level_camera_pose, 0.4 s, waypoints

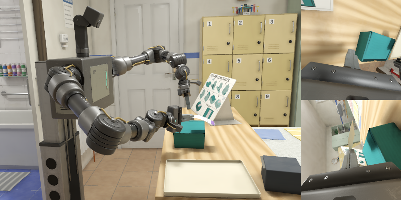R 175 326 1182, 84 9 54, -8 100 -5, 0. L 207 350 1480, 13 91 -40, -18 -38 -91, 0. Base. Camera 472, -1 20 98, 100 3 0
R544581545584509554492600495000 L552588620513591460482462409000 B500500500

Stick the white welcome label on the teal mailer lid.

R538584563584509554492600496000 L552588620513591460482462409001
